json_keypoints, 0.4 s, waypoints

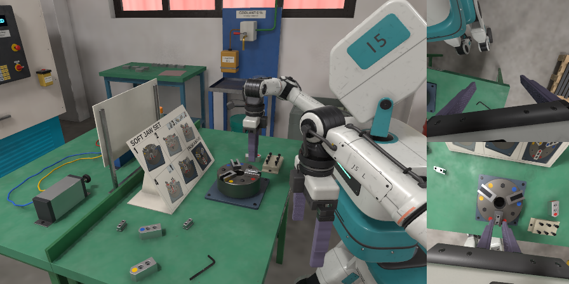R 376 -241 160, -1 0 -100, -38 -93 0, 24. L 330 260 228, 0 0 -100, 0 100 0, 128. Base. Camera 528 770 697, 0 -91 -42, -100 2 -2
{"right": {"points": [377.1, -241.1, 280.1, 384.8, -220.4, 160.1, 368.1, -261.3, 160.1]}, "left": {"points": [329.7, 260.2, 348.4, 329.7, 334.2, 228.4, 329.7, 186.2, 228.3]}, "base": [0.0, 0.0, 0.000]}

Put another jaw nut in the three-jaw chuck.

{"right": {"points": [377.3, -240.9, 297.8, 384.6, -220.5, 177.7, 367.9, -261.3, 177.8]}, "left": {"points": [329.9, 260.2, 348.4, 329.9, 334.2, 228.4, 329.8, 186.2, 228.4]}}
